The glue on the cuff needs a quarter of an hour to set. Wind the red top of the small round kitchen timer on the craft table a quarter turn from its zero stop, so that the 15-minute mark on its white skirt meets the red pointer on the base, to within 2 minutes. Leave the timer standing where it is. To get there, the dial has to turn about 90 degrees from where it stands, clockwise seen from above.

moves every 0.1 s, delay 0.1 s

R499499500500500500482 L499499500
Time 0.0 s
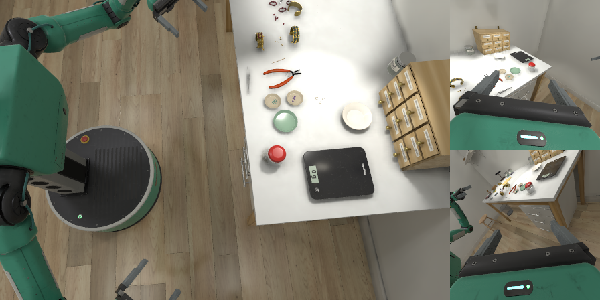C573 R459699220551538577566541437110e365743186 L475672398573525436433504426110e386731463

R503499504
R509500511499500500500
R518500521497499499500
R527501531496498499500
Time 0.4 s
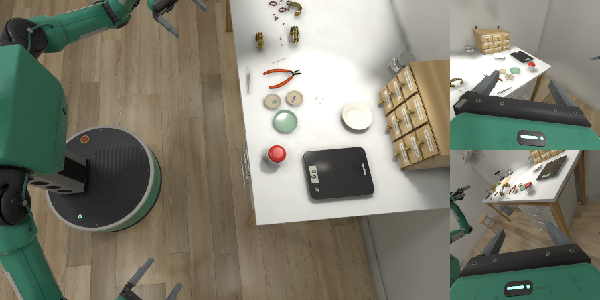C573 R462699224551538577566540436092e366742185 L475672398573525436433504425110e386731463

R533502536496498499500
R535502537496499499500e532487499 L499499501
R535502538496499499500e536489503
R535503538496498499500e539490507
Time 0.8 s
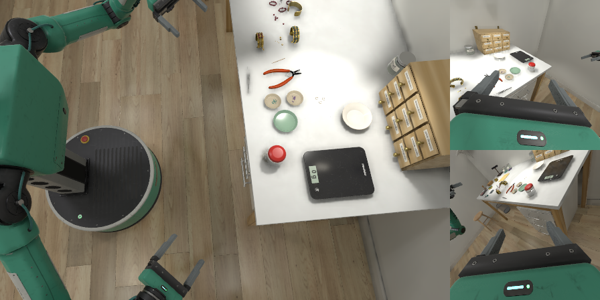C573 R477701239549543576568535436092e377736184 L476672398573525436433504425110e386731463

R535503538496498499500e541492512
R535503538495498499500e543494518
R535503538495498499500e544496523
R535504539495498499500e543497526
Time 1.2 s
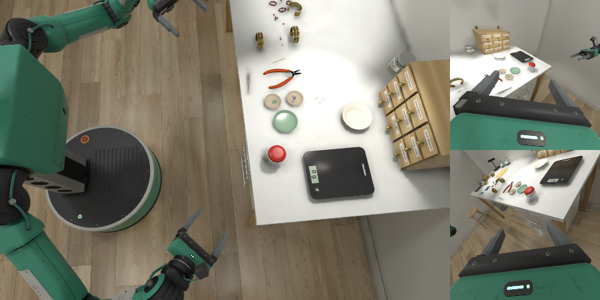C573 R492703256546548575571530437092e395732188 L476672398573525436433504425110e386731463

R535504539494498498500e542497529
R535504538494498498500
R535505538494498499500
R535506538494498499500
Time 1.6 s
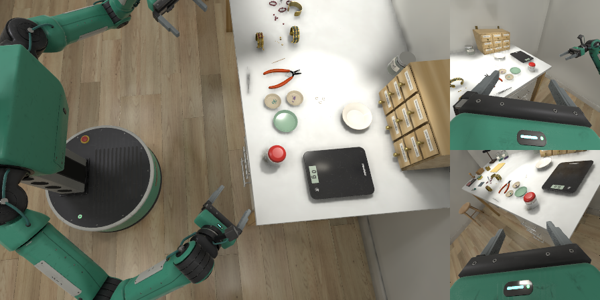C573 R508705272544554572574523437092e413730200 L476672398573525436433504425110e386731463

R535507538493497498500
R535508538492497498500
R534509539491496498500
R533511538490496498500
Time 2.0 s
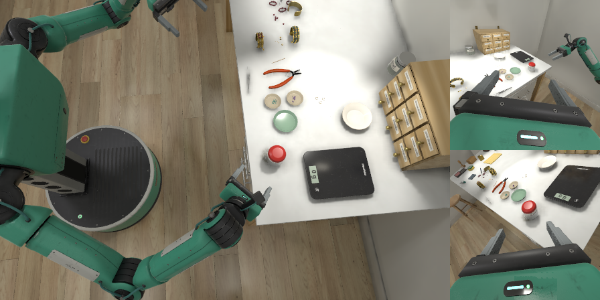C573 R524709289542561568578515439092e428726214 L475672398573525436433504425110e386731463

R530513534489496498500
R525514529488495498500
R517512521490496498500
R508508511493497498500
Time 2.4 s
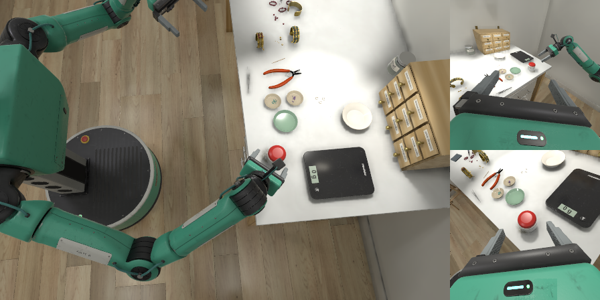C573 R536715303538570560582503443092e440718229 L476672398573525436433504425110e386731463

R503504504
R500501501499500500500
hold
hold
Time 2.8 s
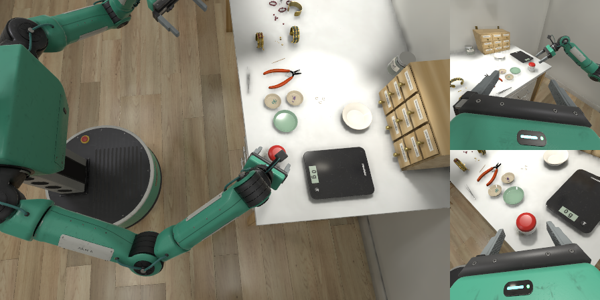C573 R538717305538573557583500445092e442716233 L475672398573525436433504425110e386731463

hold
hold
R498498499
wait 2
R499500499
R501505502e501504507
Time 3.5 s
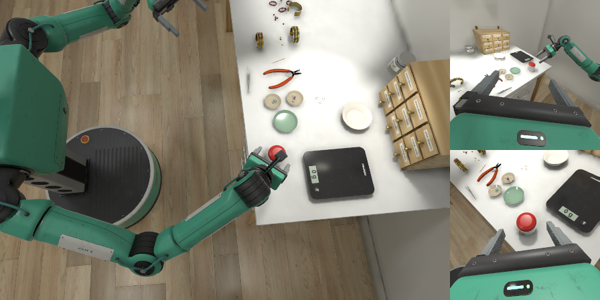C573 R537717305538573557583500445092e442716233 L475672398573525436433504426110e386731463

R504511506
R508519512
R510523515
R510522515
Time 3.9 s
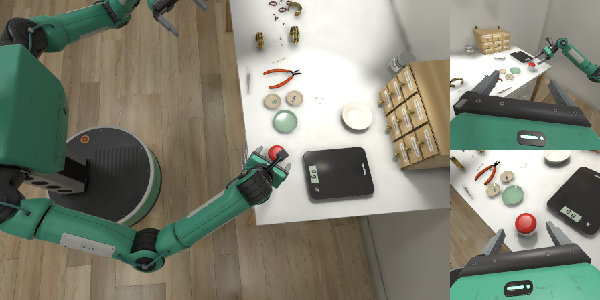C573 R539722307538573557583500445092e443718236 L475672398573525436433504426110e386731463

R508518513
R506512509
R503507506
R501502502
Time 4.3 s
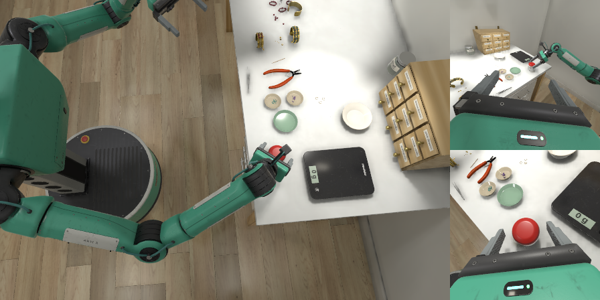C573 R543731313538573557583500445092e444719242 L475672398573525436433504426110e386731463

hold
hold
R499498499500500500460
R499499499500500500460
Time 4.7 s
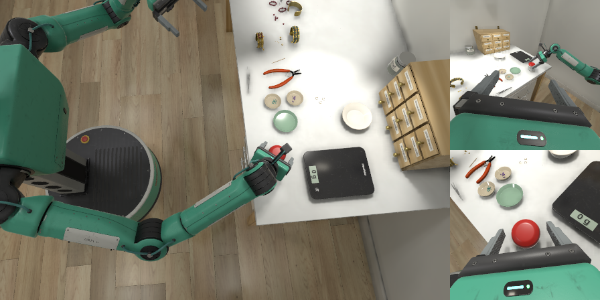C573 R544731314538573557583500445092e444719242 L475672398573525436433504426110e386731463

R499499499500500500460
R499499499500500500460
R499500499500500500490
R499504499500500500490
R499509499500500500490
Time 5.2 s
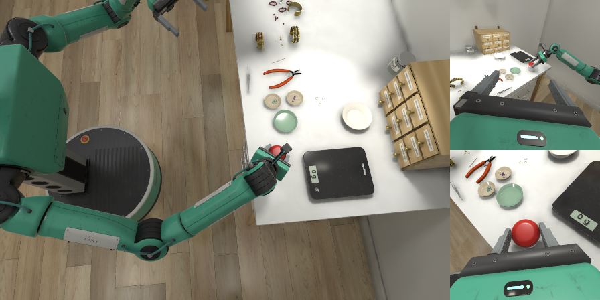C573 R544731314538573557583500445061e444719242 L475672398573525436433504426110e386731463

R499510499500501500500
R499510499500503500500 L500500499
R500510499499507501500
R500510499499510501500
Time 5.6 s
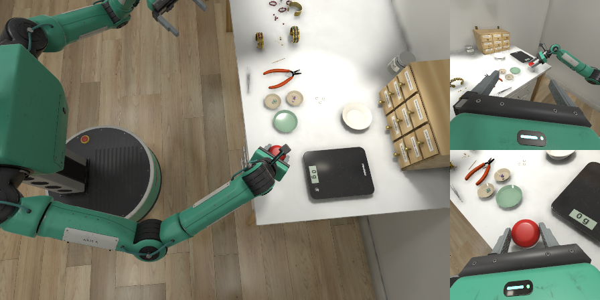C573 R544731314541572557581500442061e443720242 L475672398573525436433504426110e386731463

R500510499500513501500
R500510499499516501500
R500510499499518502500e496510504
R500510499500519502500e497510507
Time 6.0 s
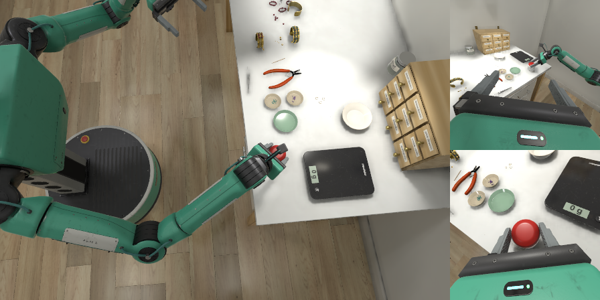C573 R544731314552571547567500426061e442722241 L475672398573525436433504426110e386731463

R499510499500519502500e497509508
R499510499500519502500
R499510499500520502500
R499510499500520502500
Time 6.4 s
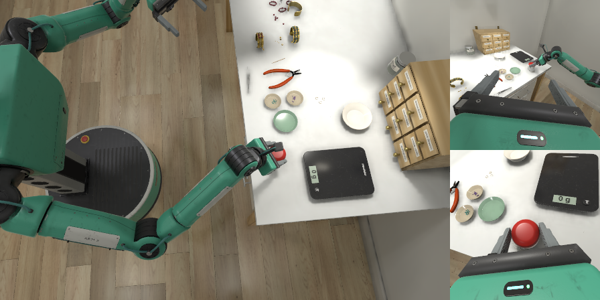C573 R545731313564571530543499410061e441725243 L475672398573525436433504426110e386731463

R499510500501519502500e503497508
R499511500501519502500e506489503
R498511500501519503500e508483502
R498511500501519503500e509481504
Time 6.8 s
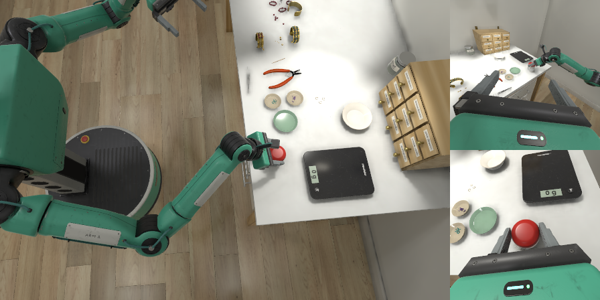C573 R545731312570571510515499401061e443722245 L475672398573525436433504426110e386731463

R498511500502520503500e509481507
R498511500502520503500e509481511
R498512500502519503500e509480513
R498512501502519503500e508479515
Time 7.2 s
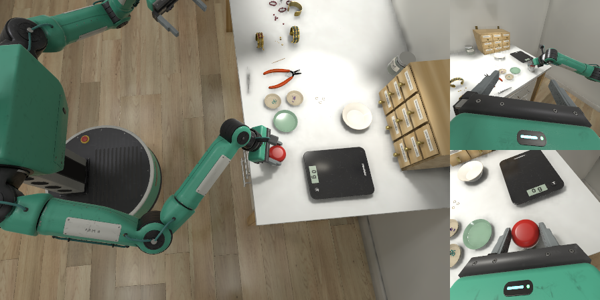C573 R545731312570571489485499401061e447713248 L475672398573525436433504425110e386731463

R498512501503519503500e508479518
R497512501503519503500e507480520
R497512501503519502500e506483523
R497512501503518502500e504488524
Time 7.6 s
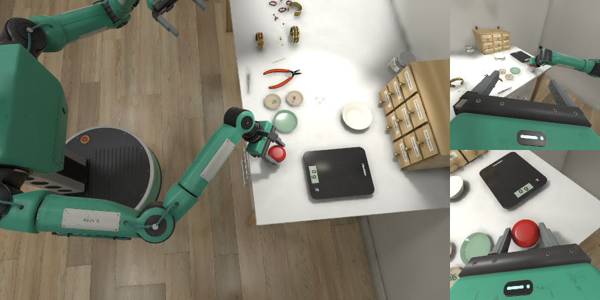C573 R545731311564571469457499410061e451702254 L475672398573525436433504425110e386731463

R498510502503513502500e502492519
R498509502503508502500e501496513
R498508502e501499507
hold
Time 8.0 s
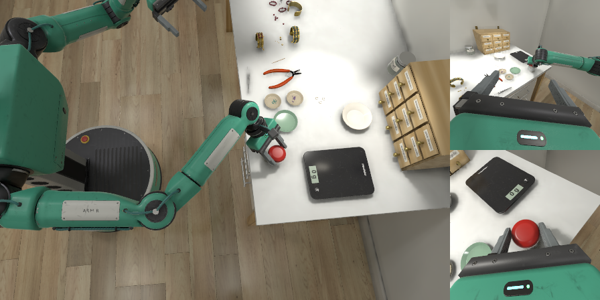C573 R545731311557571459442499419061e453696262 L475672398573525436433504425110e386731463

hold
R498508502502500501532
hold
hold
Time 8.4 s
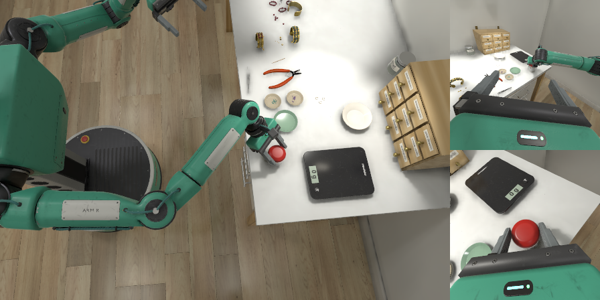C573 R544732311557572459442499419071e453695262 L475672398573525436433504425110e386731463

hold
R498496500
R494493503501499500500e501492499
R489488506501497500500e502486494 L499500499
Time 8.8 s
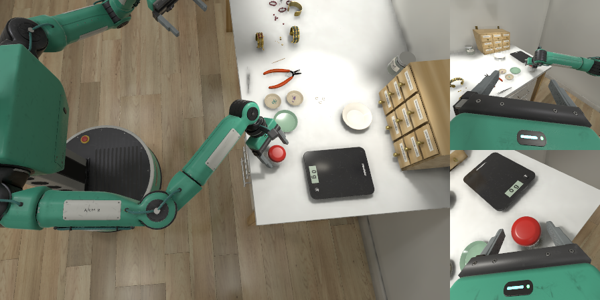C573 R544733312556573460442500419093e453696262 L475672398573525436433504426110e386731463

R481479510500495500500
R474473514500493500500
R468473515500492500500
R466474514500492500500
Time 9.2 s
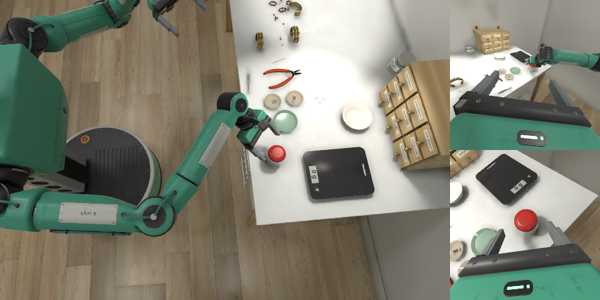C573 R535723317560572465449501414093e453690257 L475672398573525436433504426110e386731463

R467478512500493500500e500490490
R471483510500494500500e500483491
R478489506500495501500e500485493
R486493503e500491497
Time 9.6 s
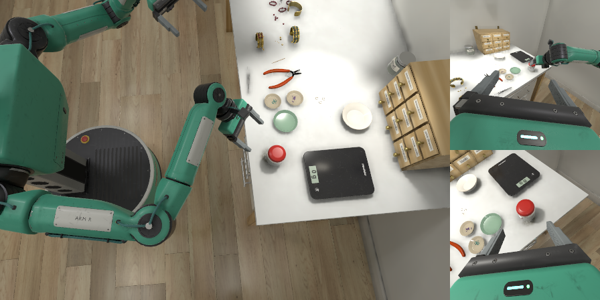C573 R522715322564572472459501409093e453685252 L475672398573525436433504426110e386731463

R494497501e499499498
R498498500500500500500
hold
hold
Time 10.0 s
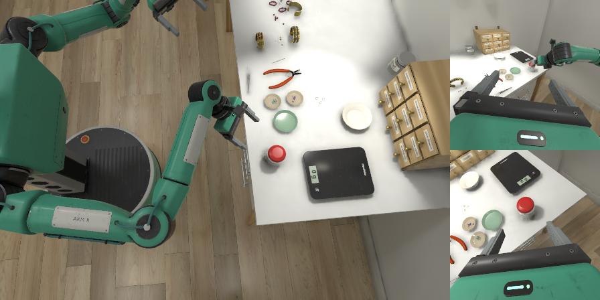C573 R520714323563572473460501408093e453682251 L475672398573525436433504426110e385730463

hold
hold
hold
hold
